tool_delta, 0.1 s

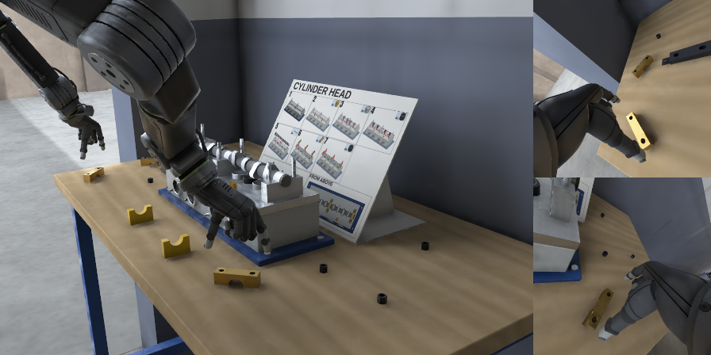R -60 370 816, 0 100 0, 97 0 -23, 61, tips 12 -11 103, 12 89 103, 5 37 63, -8 34 55, -17 33 50. L -489 362 1448, 0 100 -1, -26 -1 -97, 61, tips 13 11 103, 13 -89 104, 6 -36 62, -8 -34 55, -18 -33 50. Base. Camera 442, -1 30 95, 100 3 0

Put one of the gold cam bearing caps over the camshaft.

R500500500500500500499t500500500m500500500r500500500l500500500 L488497509500500497499t500500501i500500500m500500499l500500500 B500500500
